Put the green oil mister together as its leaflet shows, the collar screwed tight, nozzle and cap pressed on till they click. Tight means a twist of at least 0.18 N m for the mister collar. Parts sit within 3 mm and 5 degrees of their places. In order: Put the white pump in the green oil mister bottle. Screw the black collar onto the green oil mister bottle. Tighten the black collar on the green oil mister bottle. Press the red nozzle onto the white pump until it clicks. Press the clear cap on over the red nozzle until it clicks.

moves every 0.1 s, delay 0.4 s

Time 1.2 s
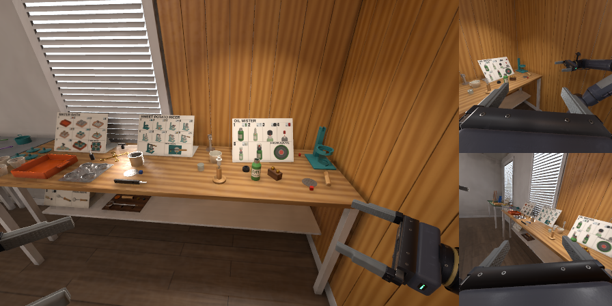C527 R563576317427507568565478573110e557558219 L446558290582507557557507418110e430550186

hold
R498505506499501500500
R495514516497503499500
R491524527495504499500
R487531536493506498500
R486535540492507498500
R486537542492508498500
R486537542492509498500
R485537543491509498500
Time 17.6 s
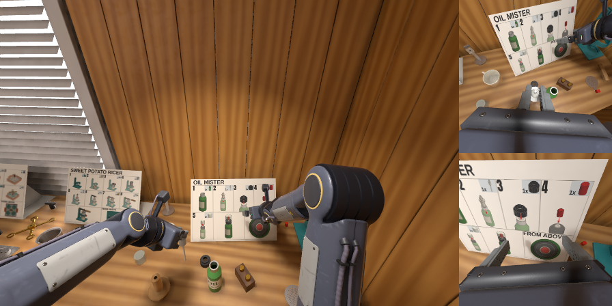C528 R533650398486571569598500520110e547548307 L464621348532576557587500452016e437540245

L524500498
L534501498
L537501499
L538503499
L537505498
L527512498
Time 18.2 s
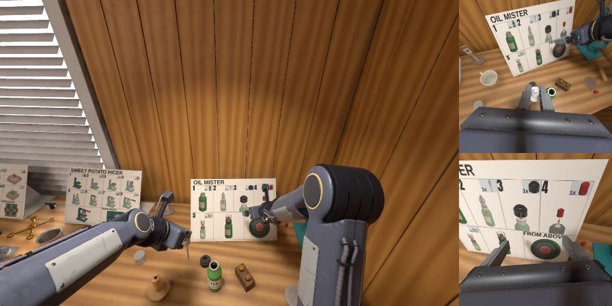C528 R533650398486571569598500520110e547548307 L469621348532576557587500451016e440540246

L515520498
L505528499
L500532499
L499533498
L499532498
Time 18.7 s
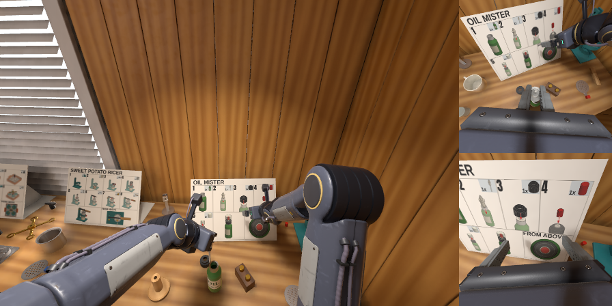C528 R533650398486571569598500520110e547548307 L487624348531576557587500452016e451541248

L500528498
L500523498500501499500
L500518498
L499514499
L499513499
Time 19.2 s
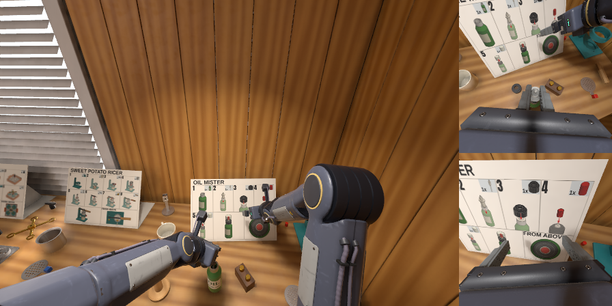C528 R533650398486571569598500520110e547548307 L488640348531576557588500452016e449544258

L500513498
L499514498
L499513499
L499512499
L500510499
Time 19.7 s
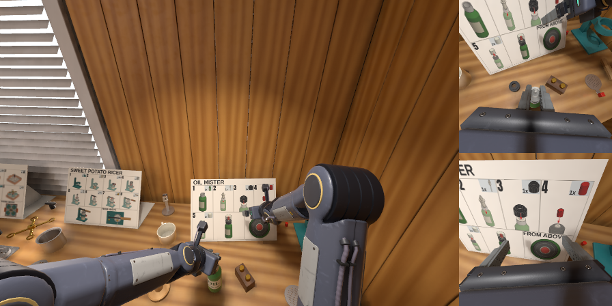C528 R533650398486571569598500520110e547548307 L488649348533575557587499451016e445548267

L500507498
L500504498
L499502498
hold
hold
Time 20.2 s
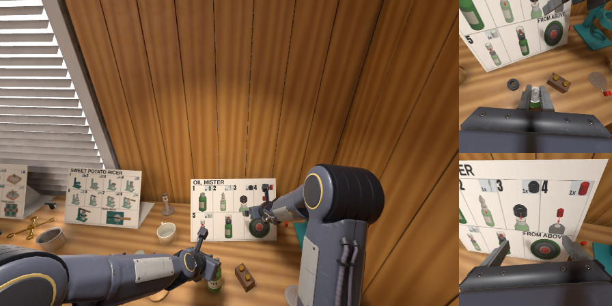C528 R533650398486571569598500520110e547548307 L488656348533575557587499451016e442552273

hold
L499500499500500501520
hold
hold
hold
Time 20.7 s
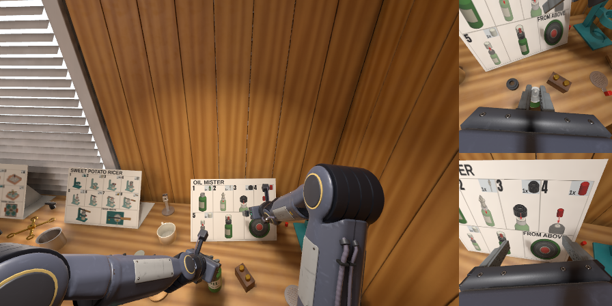C528 R533650398486571569598500520110e547548307 L488658348533575557587499451016e441553274

hold
hold
R489504493496497498460 L496489491
R477510488492494497460 L492480484
R465515482488491495460 L490476480501500499500
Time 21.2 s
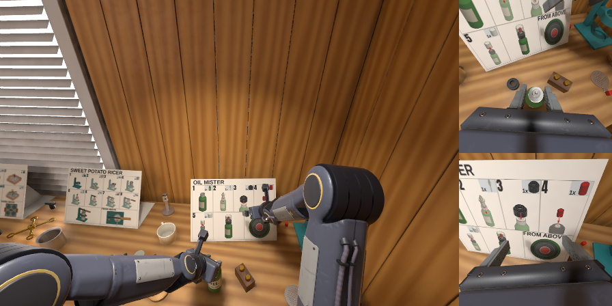C528 R533650398486571569598500520110e547548307 L488658348532575557587500451036e442553274

R459518479486490494460 L489482482502500498500
R456520478485490493473 L489491487506501496500
R456521477484491493500 L489498490510503494500e444515506
R458520477485492493500e483511519 L485504491512504492500e434526512
R463518479486493494500e480510518 L482507490512504491500e434533512
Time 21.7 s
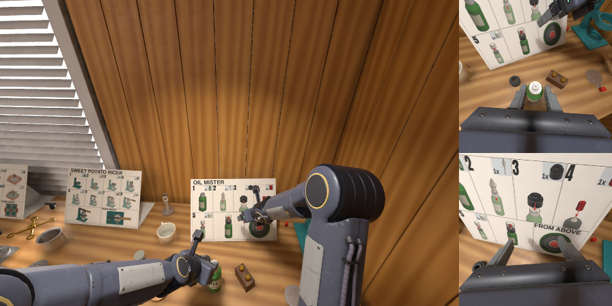C528 R522655394484579559596498529085e548549309 L485651342533575558587500451036e440548266

R463518479486494494500e478513520 L478511488512503491500e433540509
R458521476484494493500 L472517485511503492500e431549503
R454522474483494492500 L469520484510503493500e436550496
R451523473483495492500e470529530 L475516487507502495500e452541493
R456521475484496493500e477532530 L485510491504501497500e472526494
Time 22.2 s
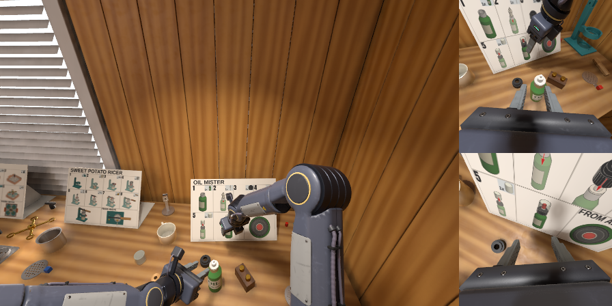C528 R502665383487594533590497543065e543554317 L478652337544559568584499446036e414556268

R469516482488498495500e484528523 L495505496
R480509488492499497500
R491503494
R498500498
hold
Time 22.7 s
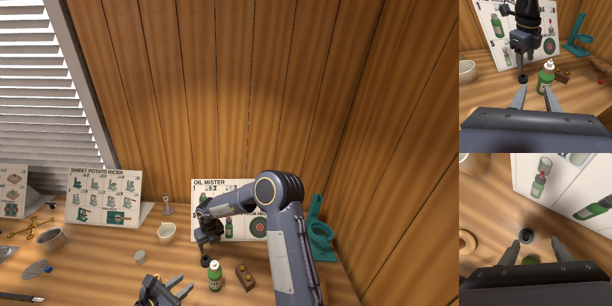C528 R480676371498600505586499552065e530566331 L467660332551546573583498444036e388576266

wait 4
R501499499
L501500500
R501499499
hold
hold
R501509496500502500500
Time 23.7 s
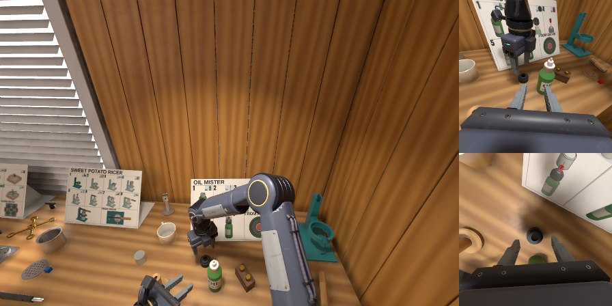C528 R476678369500600500585500552065e527570334 L466660332551546573583498444036e387576266

R501520494500505500500
R501527495
R501526497500502501500
R501522498
R501516499500501500500
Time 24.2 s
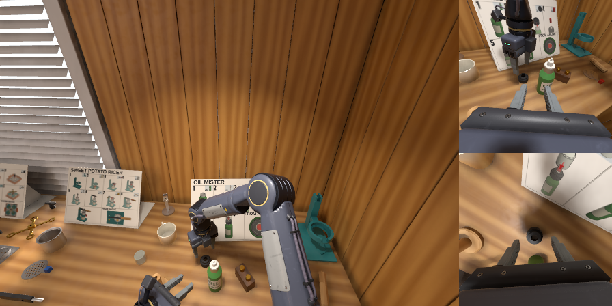C528 R476679369500600500586500551065e526571334 L467660332551546573583498444036e387576267

R500508499
R500504499
hold
hold
R500499499500500500471 L501499499
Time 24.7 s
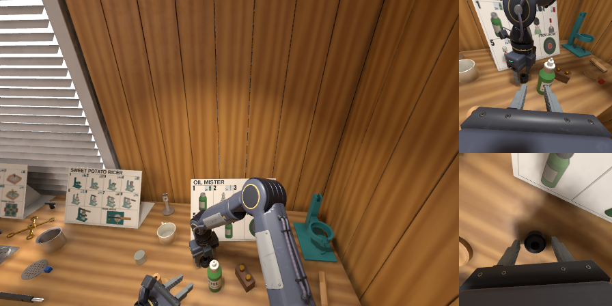C528 R476691368500600500588500547065e523577338 L467660332551546573583498444036e387576266

hold
hold
hold
R501499499
hold
hold
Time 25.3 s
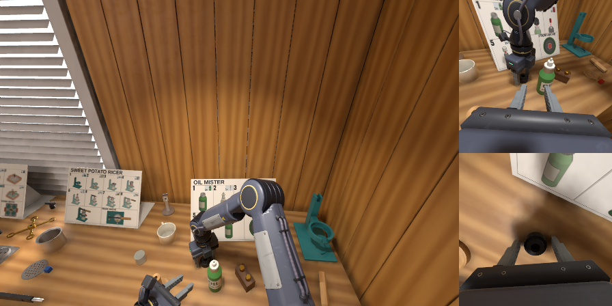C528 R476692368500600499588500547061e523577338 L467660332551546573583498444036e387576266

hold
R500486499 L505503500504501498539
R501471499501499500500 L510506502508503495500
R501456498501497500500 L515510503511504492500
R503448496500494500500 L518511504513504491500
R504443493499491500500 L520513505514504490500
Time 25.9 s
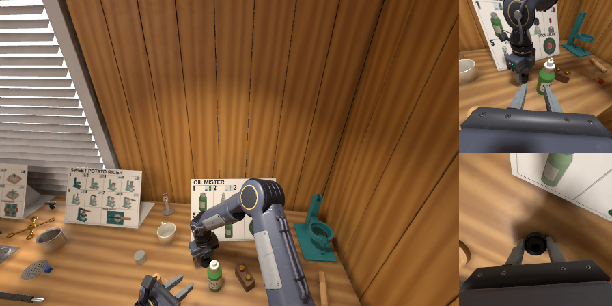C528 R476692367500600499588500547044e523577338 L467660332551546573582498443036e387576266

R507444490499488500500e519474479 L520513504514503491500
R509446485500485500500 L516511503512502493500
R511449480500483500500 L512507501508501495500
R514458475500482499500 L506504500504501497500
R516470472499481499500
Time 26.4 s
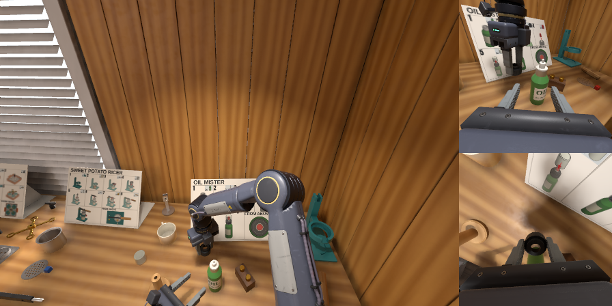C528 R477668366500600500583500556044e531566331 L475666334561522576578499438071e379603274

R516484470499481500500 L500500500
R516494470500481500500
R512502476500486500500
R508505484500490500500
R504504492
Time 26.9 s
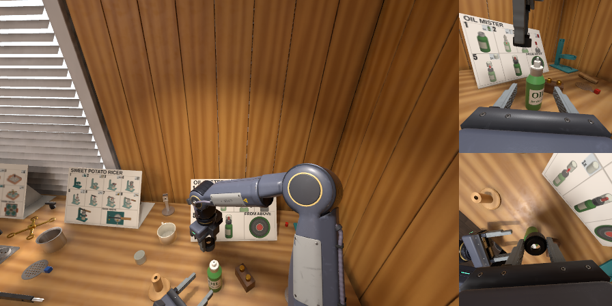C528 R484647355500600500562500579044e542554318 L479669335563510577577500436075e378621276

hold
hold
hold
hold
L507502505e507502509
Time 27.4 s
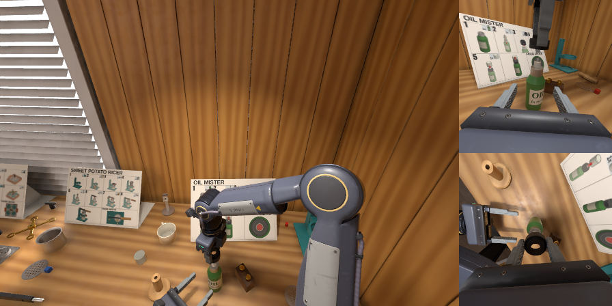C528 R488648346500600500546500589044e548551312 L479669335563511577577500436075e378620276

L513505512e512505516
L517507518e515509520
L516506518e516508518
L515506517
L515506516
L511504513
L508503509
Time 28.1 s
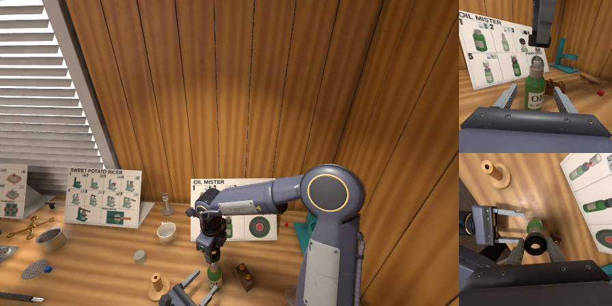C528 R488648346500600500546500589044e548551312 L483670340563511577577500436075e381622281

L504501504
L503500502
hold
hold
hold
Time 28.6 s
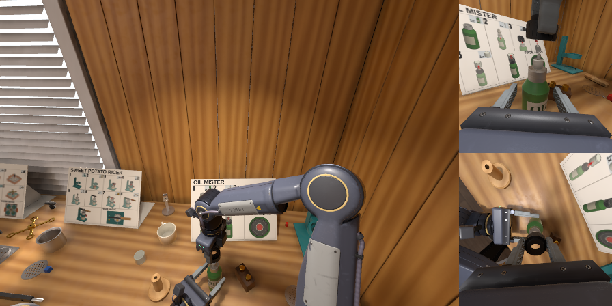C528 R488648346500600500546500589044e548551312 L489673347563511577577500436075e388625288

L500500499500500500460
L500500499500500500460
L500500499500500500460
hold
L500499499501500500460
L500499499501500500460
L500499499500500500490
L500499499500500500490
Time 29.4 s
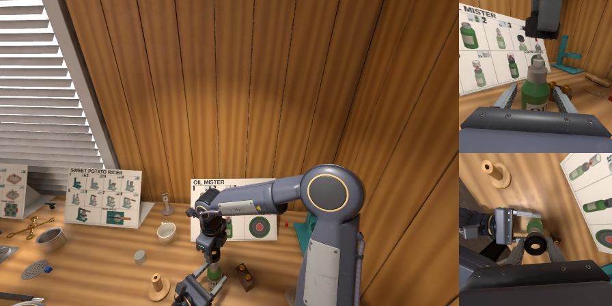C528 R488648346500600500546500589044e548551312 L490674348563511577577500436069e388626288

L500499499500500500490
hold
hold
hold
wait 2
R500505498
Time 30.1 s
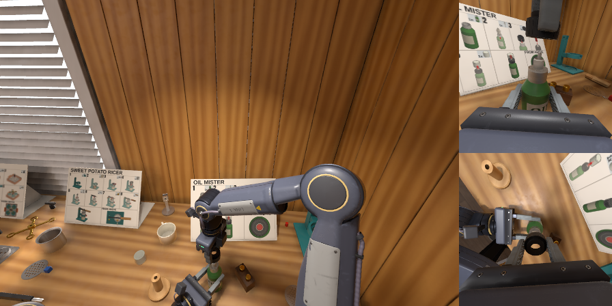C528 R488648346500600500546500589044e548551312 L490674348563511577577500436053e388626288

R499511497500500499500
R499515498
R499515499500500500500
R500515499
R500514498
R501511498
R500508499
R500506500
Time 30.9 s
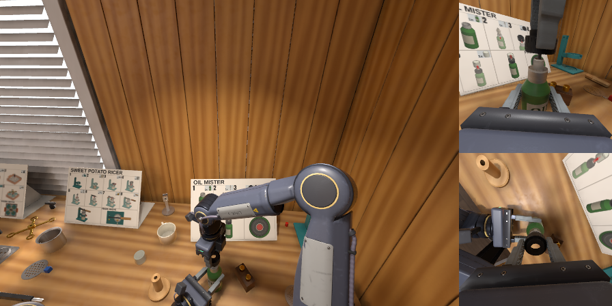C528 R488653346501600500546500589044e546552315 L490674348563511577577500436053e388626288

R500506499
R501505499
R501504499
hold
hold
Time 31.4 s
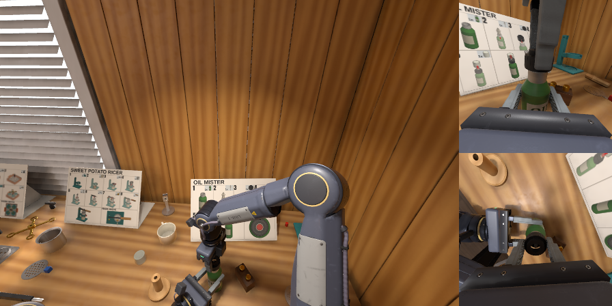C528 R488659345500600500546500589044e544554317 L490674348563511577577500436053e388626288

R500501499500522500500
R500501499500545500500
R500501499501558500500
R500501499501557500500
R500501498500558500500
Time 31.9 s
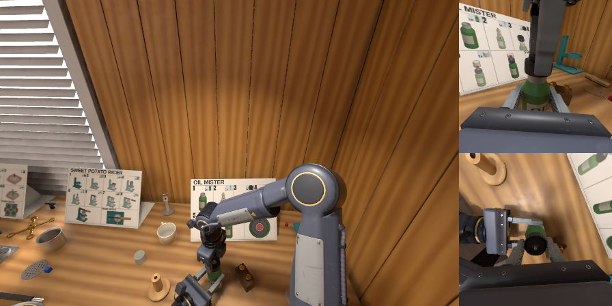C528 R488661345500600500546500589044e544555318 L490674348563511577577500436053e388626288

R500501498500558500500e486494492
R499501498500559500500
R499501498500558500500e492498497
R499501498500558500500e498502502 L501499499
R499501499500558500500
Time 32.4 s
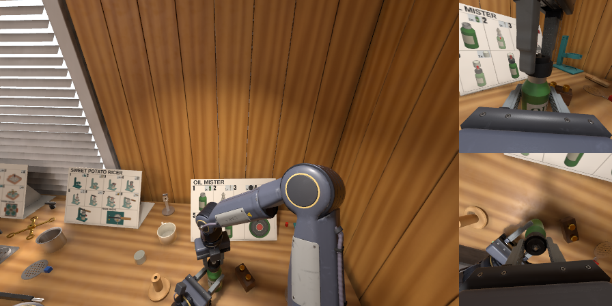C528 R488661346500600500598500520044e540552315 L490674348563510577577500436053e388626288

R499501499500558500500e498501502
R499501499500558500500e500502503
R499501499500559500500
R499501499500555501514
R498501499500535500510
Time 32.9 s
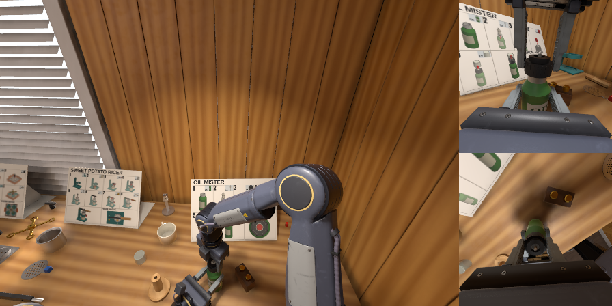C528 R488661346501600500568499426044e536550313 L490674348563510577577499436053e388626288

R498501499500515500500
hold
hold
hold
hold
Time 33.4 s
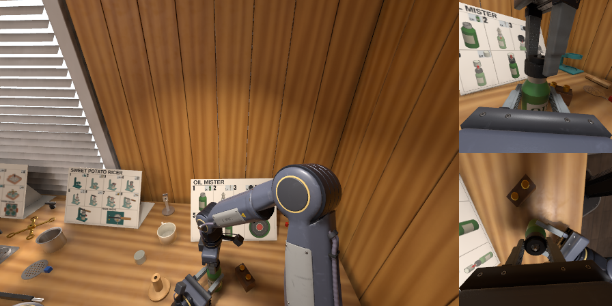C528 R488661346501600500487500401044e535550311 L490674348563511577577499436053e388626288

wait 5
R500499498500477500500
R500499498500454500500
R501500499500443500500
R500500500500441501500
R500500499500441501500
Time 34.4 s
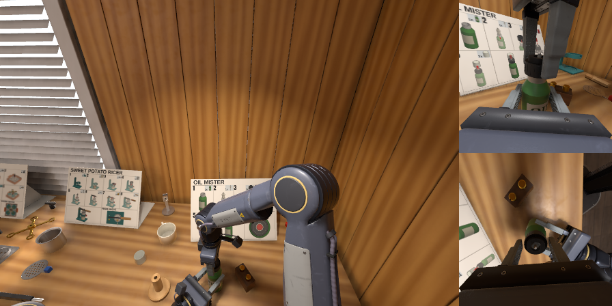C528 R488661345501600499481499402054e534550311 L490674348563511577577500436053e388626288

R500499499500441500500
R501499499500442500500
R500499499500442500500
R500499499500441500500
R500499499500442500500
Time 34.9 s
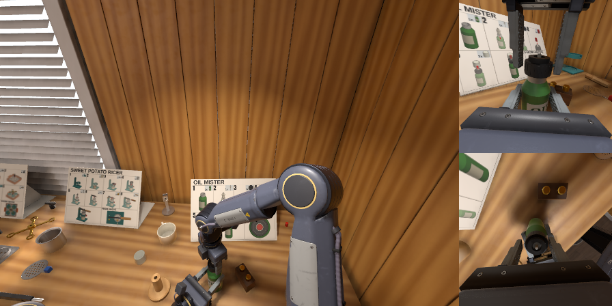C528 R487661345500600499567499426054e539552315 L490674348563511577577500436053e388626288

R500500499500443501500
R501500499500442501500
R500500499500441500500
R500499499500442500500
R500499499500442500500
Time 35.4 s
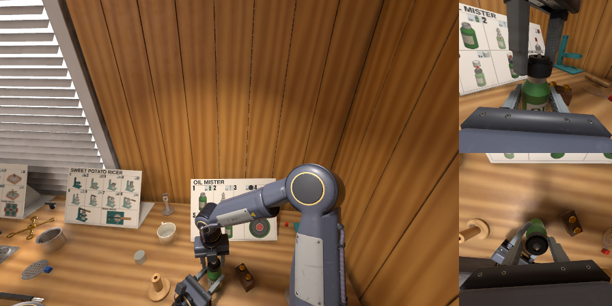C528 R487661345501600500598499519054e544556319 L490674348563511577577500436053e388626288

R501499499500442500500
R500500498500442500500
R500500499500441500500
R500499499500442500500
R500499499500441500500
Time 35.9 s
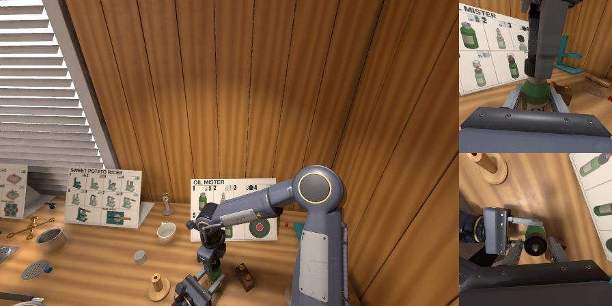C528 R487661345500600500544500590054e550560324 L490674348563511577577500436053e388626288

R500499499500441500500
R500500499499442500500
R500500499500442500500
R500500498500441500500
R500499498500442500500
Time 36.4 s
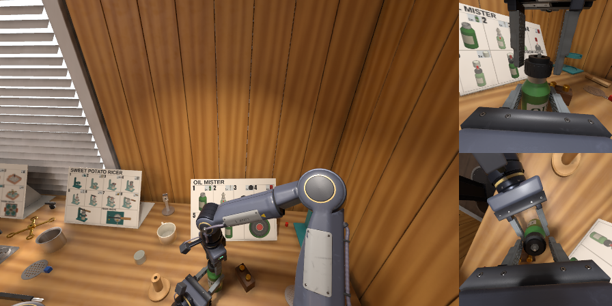C528 R487661345500600500437500578054e554565328 L490674348563511577577500436053e388626288

R501499499500441500500
R500499499500442500500
R500500499500445500500
R500500499500465500500
hold
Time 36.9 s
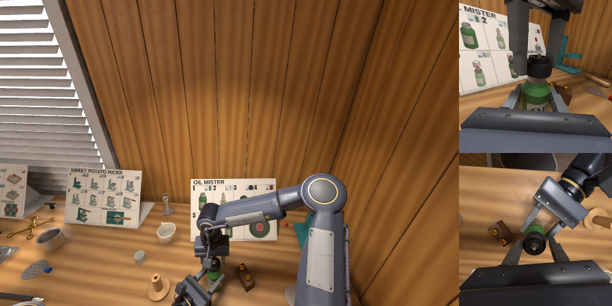C528 R487661345500600500401500486054e558572333 L490674348563511577577500436053e388626288

hold
R500499499500500499483
hold
hold
hold
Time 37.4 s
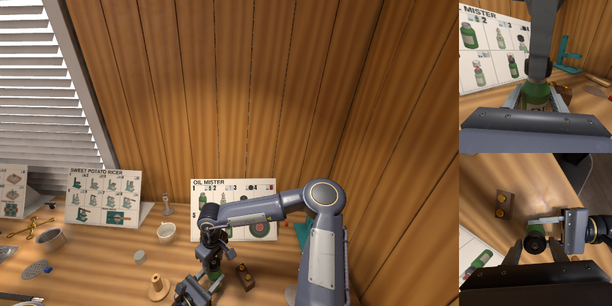C528 R487661345500600499435499424054e561578336 L490674348563511577577500436053e388626288

hold
hold
R500499498500500501492
hold
hold
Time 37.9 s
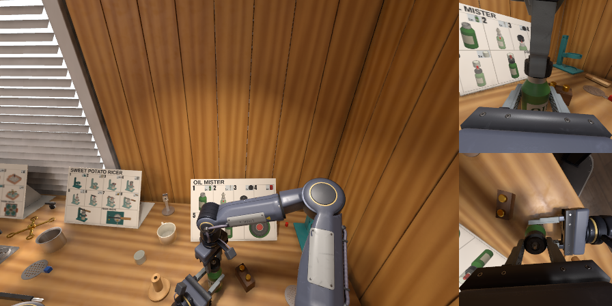C528 R488661345501600499436500424044e561578336 L490674348563511577577500436053e388626288

R500499499500500500500
hold
R500499499500504500500
R500500498500523500500e498498499
R500500498500544500500
R500500498500555500500
R499500498500558500500
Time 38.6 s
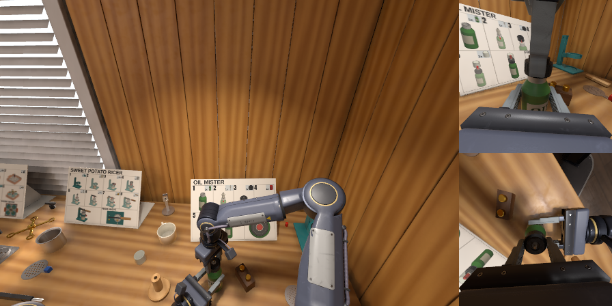C528 R488661345501600500435500424044e561578336 L490674348563511577577500436053e388626288

R499500498500558500500
R499500498500559500500
R499500498500558501500
R499500498500559501500
R499500498500557500500
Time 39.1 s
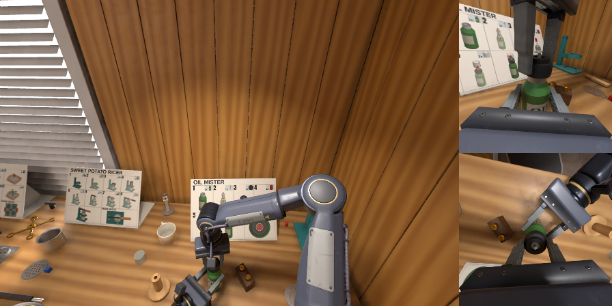C528 R488661345501600500400501495044e559573333 L490673348563510577577500436053e388626288

R499500499500558500500
R499500499500559500500
R499500499500558500500
R498500499501558500500
R498500499501558500500
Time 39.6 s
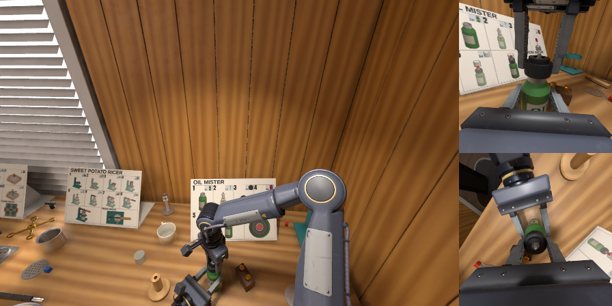C528 R488661345501600500444501583044e554566328 L490673348563510577577499436053e388626288

R498500499500558501500
R499500499500559501500
R499500499500557500500
R499500499500557500500
R499500500501558500500
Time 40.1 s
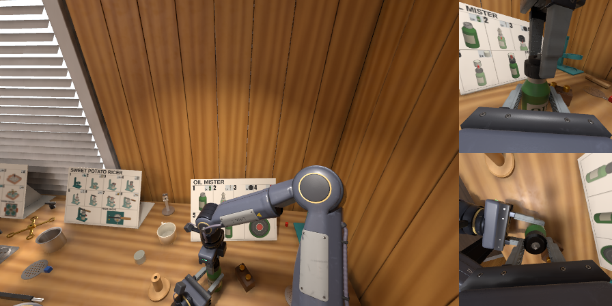C528 R488662345501600500542500591044e549560324 L490673348563510577577498437053e388626288

R499500500501559500500
R499500500501559500500
R499500500501558500500
R500500500501558500500
R500500500501559500500
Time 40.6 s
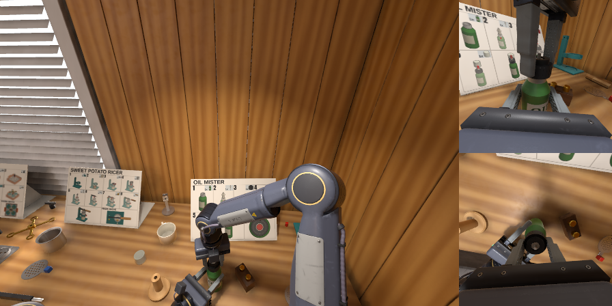C528 R488662345501600499598499521044e544556320 L490673348563511577577499437053e388626288

R500500500500559500500
R500500499500558500500
R500500499500558500500
R500500499501554500514
R500500499500534500510
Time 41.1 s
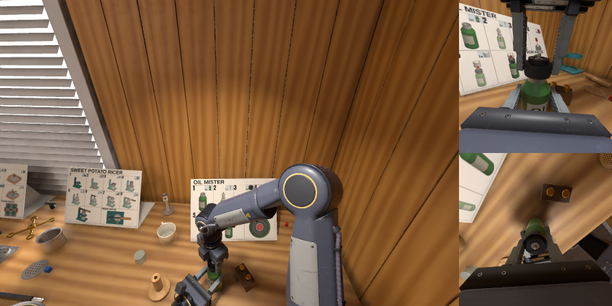C528 R488662345501600500568499426044e539552315 L490673348563511577577500436053e388626288

R500500499500515500500
hold
hold
hold
hold
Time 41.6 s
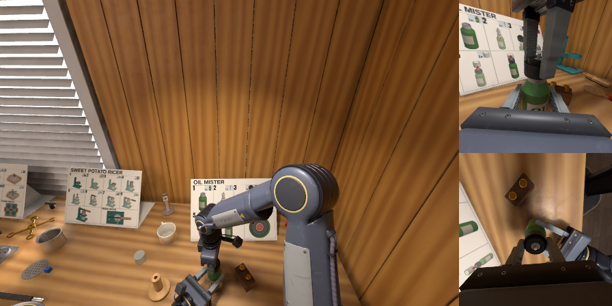C528 R488662345501600500482500402046e535550312 L490673348563510577577500436053e388626288

hold
R501499499500477500500
R501499499500454500500
R501499499500442500500
R500499499500442500500
R500500499500441500500
R500500499500442500500
